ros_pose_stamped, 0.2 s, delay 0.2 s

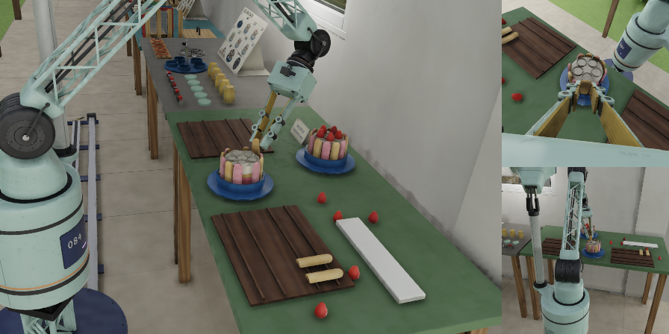R 599 314 127, -29 -57 -77, -89 45 0, 25. Base. Camera 837 -995 743, -17 86 -47, 97 23 7
pose: {position: {x: 0.5986, y: 0.3142, z: 0.1266}, orientation: {x: 0.494, y: -0.800, z: 0.179, w: 0.291}}
gripper: {position: 0.0252}
base: {forward: 0.0000, left: 0.0000, turn_left: 0.000}

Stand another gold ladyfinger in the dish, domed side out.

pose: {position: {x: 0.5975, y: 0.3119, z: 0.1266}, orientation: {x: 0.494, y: -0.800, z: 0.179, w: 0.291}}
gripper: {position: 0.0214}
base: {forward: -0.0001, left: 0.0002, turn_left: 0.000}
